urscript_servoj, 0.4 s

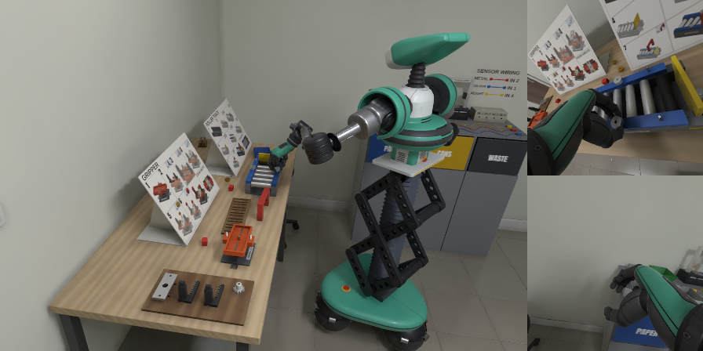R joints -11 39 9 134 -9 -76 85, 462 -400 1046, 61 -6 -79, 41 -83 38, 36, tips 15 21 124, 24 73 125, 6 73 125, -10 40 66, -21 39 60. L joints 24 72 -41 123 30 -94 106, 403 376 922, 1 0 -100, -47 -89 -1, 17, tips 15 -31 123, 23 -63 124, 6 -64 124, -10 -41 63, -21 -39 57. Torso joints 333. Base. Camera -689 1448 1686, 66 -59 -47, -66 -75 3
servoj([-0.1855, 0.6842, 0.1534, 2.3381, -0.1625, -1.3233, 1.4809]) # right
rq_move(159) # right
set_thumb([0.015, 0.021, 0.124]) # right
set_index([0.024, 0.073, 0.125]) # right
set_middle([0.006, 0.073, 0.125]) # right
set_ring([-0.010, 0.040, 0.066]) # right
set_little([-0.021, 0.039, 0.060]) # right
servoj([0.4143, 1.2624, -0.7137, 2.1387, 0.5231, -1.6364, 1.8578]) # left
rq_move(209) # left
set_thumb([0.015, -0.031, 0.123]) # left
set_index([0.023, -0.063, 0.124]) # left
set_middle([0.006, -0.064, 0.124]) # left
set_ring([-0.010, -0.041, 0.063]) # left
set_little([-0.021, -0.039, 0.057]) # left
set_torso([0.333])
set_base([0.000, 0.000, 0.0000])

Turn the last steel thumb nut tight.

servoj([-0.1802, 0.6851, 0.1496, 2.3342, -0.1624, -1.3236, 1.4801]) # right
rq_move(158) # right
set_middle([0.006, 0.072, 0.125]) # right
servoj([0.2912, 1.6340, -0.7333, 2.1853, 0.6322, -0.8439, 1.3125]) # left
rq_move(249) # left
set_thumb([0.017, -0.049, 0.118]) # left
set_index([0.022, -0.057, 0.123]) # left
set_middle([0.006, -0.057, 0.122]) # left
set_ring([-0.010, -0.041, 0.058]) # left
set_little([-0.021, -0.040, 0.053]) # left
